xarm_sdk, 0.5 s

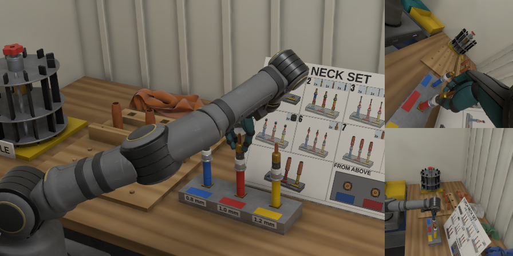R 450 -246 153, 0 0 -100, 18 98 0, 11, tips 13 27 104, 18 52 105, 3 50 105. Base. Camera -610 -789 792, 76 47 -45, 51 -86 -5
arm.set_servo_cartesian([450.4, -245.7, 153.4, 179.9, -0.3, 169.4])
arm.set_gripper_position(118)
arm.move_thumb(13.2, 27.3, 104.2)
arm.move_index(18.1, 52.1, 104.8)
arm.move_middle(3.1, 50.1, 105.2)
base.move(0.0, 0.0, 0.0)

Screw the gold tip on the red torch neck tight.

arm.set_servo_cartesian([450.5, -246.0, 154.2, 180.4, 0.0, 144.1])
arm.set_gripper_position(0)
arm.move_thumb(13.3, 34.1, 103.1)
arm.move_index(17.7, 48.0, 104.1)
arm.move_middle(3.3, 46.9, 103.9)
base.move(0.1, 0.2, 0.0)
